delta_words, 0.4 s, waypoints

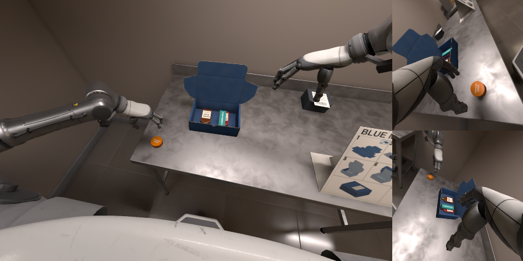R 316 326 383, 0 100 0, -82 0 57, 104, tips 9 -10 133, 25 113 135, 6 113 135, -11 113 131. L -215 549 414, -2 99 11, -98 0 -19, 81, tips 11 -3 134, 26 -100 136, 7 -99 135, -11 -43 71. Base. Camera 676, 0 81 58, 100 0 0

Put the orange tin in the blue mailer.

R right 0 tipaway 0t500500500i500500501m500501500r499499501 L right 20 down 90 near 10 tipaway 0t500500500i500501500m500500500r500500500 B500501500
